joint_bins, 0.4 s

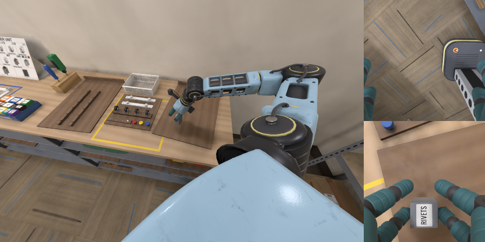R joints 59 87 -75 129 -114 56 -60, 437 -301 914, 40 13 -91, 30 -95 0, 22, tips 19 -19 131, 19 19 131, -19 22 132, -19 -23 132. L joints 3 105 18 105 -70 105 -70, 376 426 1143, 0 0 -100, 0 -100 0, 112, tips 19 66 131, 19 -66 131, -19 -66 131, -19 66 131. Torso joints 706. Base. Head -41 53. Camera 107 -49 1398, 45 -40 -80, -66 -75 0

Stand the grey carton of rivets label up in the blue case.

149 52 130 76 134 154 103 51 128 128 128 128 128 128 128 126 127 128 131 127 130 127 128 129 127 129 128 255 128 128 128 128 128 128 128 128 128 128 128 128 128 128 128 128 128 128
